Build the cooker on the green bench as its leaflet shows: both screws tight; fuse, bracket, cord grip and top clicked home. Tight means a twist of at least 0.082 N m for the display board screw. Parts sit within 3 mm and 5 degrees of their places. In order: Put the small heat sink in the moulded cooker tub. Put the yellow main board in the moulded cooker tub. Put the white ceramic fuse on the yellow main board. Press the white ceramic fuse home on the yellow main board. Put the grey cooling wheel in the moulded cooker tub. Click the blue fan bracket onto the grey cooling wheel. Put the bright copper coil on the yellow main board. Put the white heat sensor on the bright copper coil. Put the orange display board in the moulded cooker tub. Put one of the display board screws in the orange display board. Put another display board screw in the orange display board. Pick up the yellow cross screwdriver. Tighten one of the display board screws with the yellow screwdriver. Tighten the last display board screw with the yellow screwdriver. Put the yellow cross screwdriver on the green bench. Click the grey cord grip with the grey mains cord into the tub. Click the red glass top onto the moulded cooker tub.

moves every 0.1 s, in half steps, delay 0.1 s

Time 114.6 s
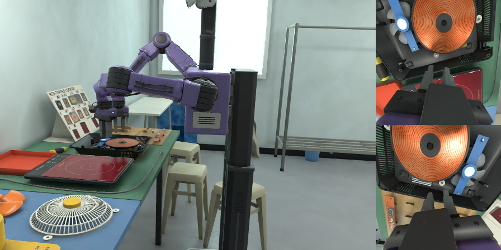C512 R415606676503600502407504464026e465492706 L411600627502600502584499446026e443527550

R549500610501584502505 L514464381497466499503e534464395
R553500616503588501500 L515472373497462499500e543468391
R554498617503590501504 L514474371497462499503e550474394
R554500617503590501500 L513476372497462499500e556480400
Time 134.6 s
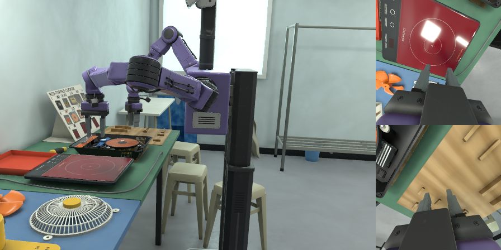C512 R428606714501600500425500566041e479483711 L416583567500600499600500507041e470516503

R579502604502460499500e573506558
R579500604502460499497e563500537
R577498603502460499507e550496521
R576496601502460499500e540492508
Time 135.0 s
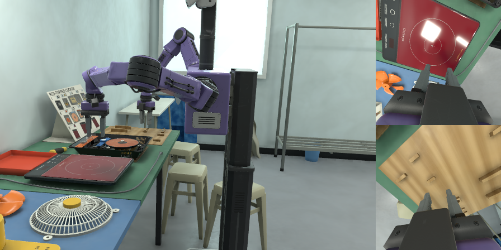C512 R443606733500600500410500544038e493484723 L416583567500600499600500507041e470516503

R575498599502460499500e525492499
R574500597502462499500e511494495
R563506586502468499500e504502502
R548514567502476499497e500508512
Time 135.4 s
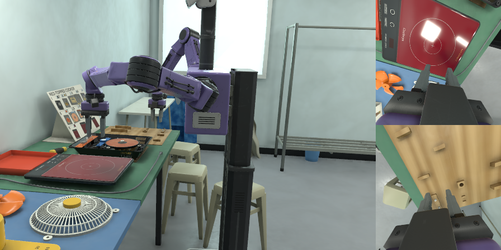C512 R456606750500600500402500520038e499483724 L416583567500600499600500507041e470516503

R531530542502484499500e486518516
R517542524e472522515
R506540510e469520510
R502528503e473514505
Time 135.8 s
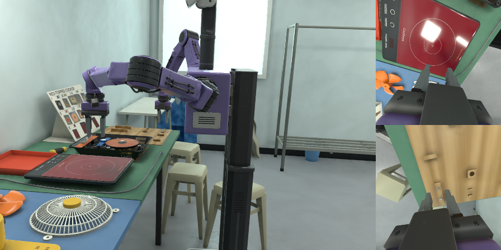C512 R463611759501600500400500508035e498486727 L416583567500600499600500507041e470516503

R500514500e481506500
R500506500e486502497
hold
hold
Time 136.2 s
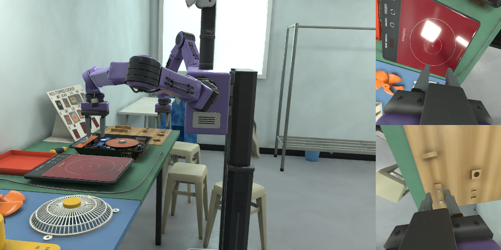C512 R464615759501600501400501508035e494488728 L416583567500600499600500507041e470516503

hold
hold
R500514500500500500487
R497526499500500500485
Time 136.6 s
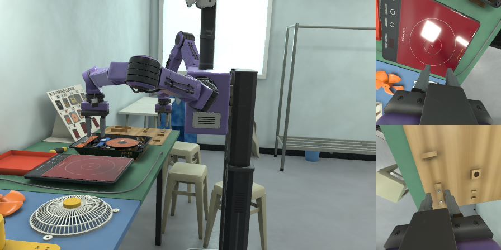C512 R464615760501600501400501508034e494488727 L416583567500600499600500507041e470516503

R497534499
R499530498
R500524500
R500516500
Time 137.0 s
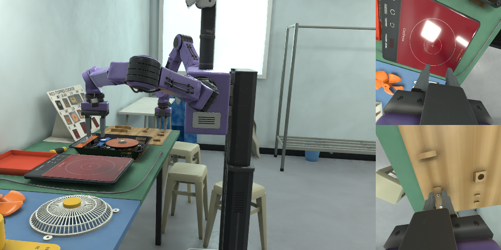C512 R463621759501600501400501508020e491491730 L416583567500600499600500507041e470516503

hold
hold
R500500500
R502500499500500500480
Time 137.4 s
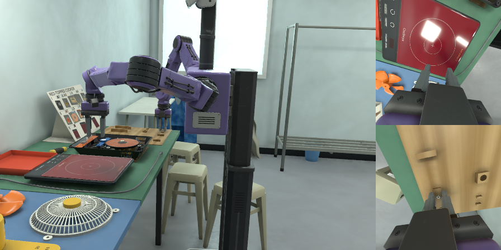C512 R463622760501600501400501508020e491493731 L416583567500600499600500507041e470516503

hold
hold
hold
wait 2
R500470500
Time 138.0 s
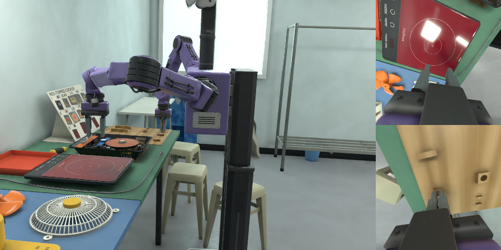C512 R463622759501600501400501508008e491493731 L416583567500600499600500507041e470516503

R496442498500498500500
R489420486500494500500e512446450
R480420468500488500500e497446434
R463434443500480500500e482452429
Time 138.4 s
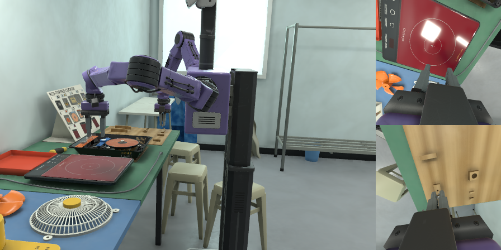C512 R463614759500600501400500507008e493487726 L416583567500600499600500507041e470516503

R445456423499470498500
R435478406499464498500
R432494398499462498500
R429500393498460501500
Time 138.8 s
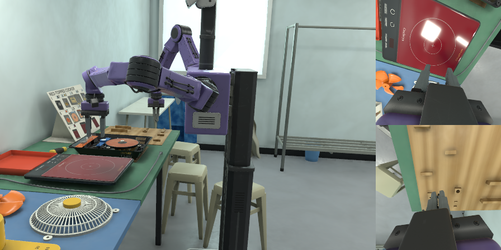C512 R454605746501600502400501491008e489480714 L416583567500600499600500507041e470516503

R429502389498460501500
R425500386498460501500
R426502388498460501500
R424500389498458501500e457506454
